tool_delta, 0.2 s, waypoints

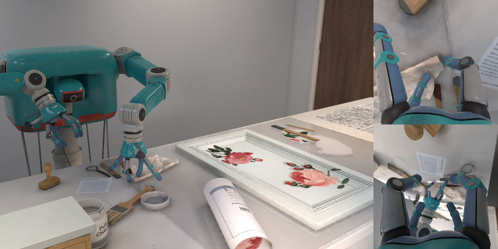R -376 428 1183, 54 82 -20, 53 -15 83, 70, tips 0 -42 123, 41 0 123, 0 42 123, -42 0 123. L -170 552 1168, 0 100 -2, -41 -2 -91, 35, tips 0 25 123, 94 0 110, 0 -23 122, -93 0 112. Camera 566, 0 30 95, 100 -1 0

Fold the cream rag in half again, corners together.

R500499501499500500499t500500500i500500500m500500500r500500500 L500497502500500500490t500494499i501500499m500506499r498500498
